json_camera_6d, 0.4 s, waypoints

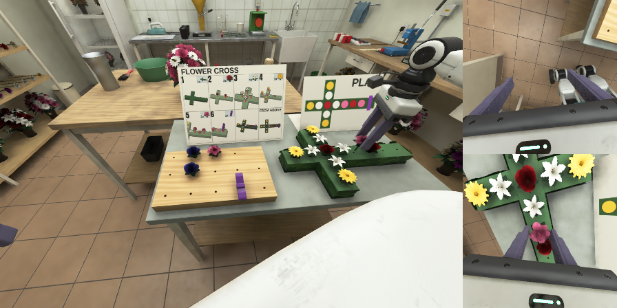R 458 -47 535, 0 69 72, 30 -69 66, 48. L -401 143 207, 0 69 73, 90 -32 30, 128. Base. Head -26 46. Camera 424, 0 -69 -73
{"right": {"position": [0.458, -0.047, 0.535], "rotation": [-0.954, -0.216, 0.206, 0.298, -0.692, 0.658], "gripper": 0.048}, "left": {"position": [-0.401, 0.143, 0.207], "rotation": [-0.438, -0.652, 0.619, 0.899, -0.318, 0.301], "gripper": 0.128}, "base": [0.000, 0.000, 0.000], "head": [-0.452, 0.811]}

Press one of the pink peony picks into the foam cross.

{"right": {"position": [0.459, -0.044, 0.537], "rotation": [-0.954, -0.216, 0.205, 0.298, -0.692, 0.657], "gripper": 0.039}, "left": {"position": [-0.401, 0.143, 0.207], "rotation": [-0.438, -0.652, 0.619, 0.899, -0.318, 0.301], "gripper": 0.128}, "base": [0.000, 0.000, 0.000], "head": [-0.451, 0.811]}
